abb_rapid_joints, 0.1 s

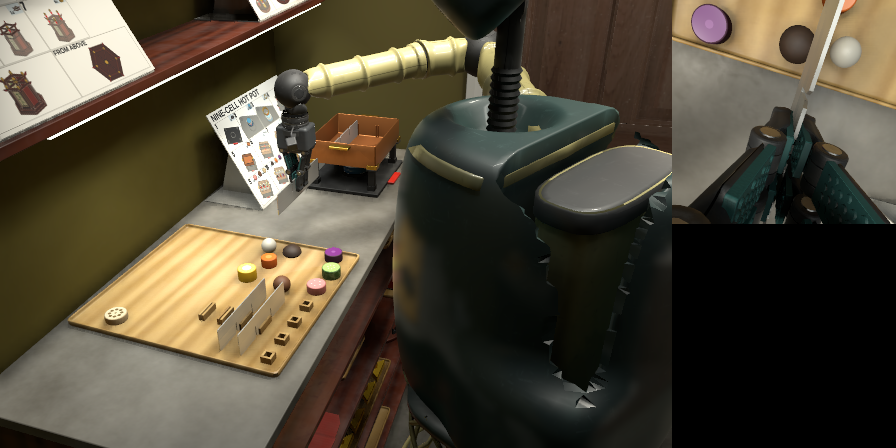R joints 104 41 80 112 -81 -85 -46, 673 -94 170, -1 0 -100, 89 45 0, 2. Torso joints 655. Base. Camera -477 794 828, 66 -58 -47, -67 -74 -3
MoveAbsJ [103.5,40.6,80.3,112.1,-80.5,-85.4,-46.3], vmax, fine, tool0;
g_MoveTo 1.7;
Set_torso [654.8];
Set_base [0.0,0.0,0.0];

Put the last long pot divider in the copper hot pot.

MoveAbsJ [104.3,44.3,80.2,110.1,-80.2,-87.1,-51.8], vmax, fine, tool0;
g_MoveTo 0.0;
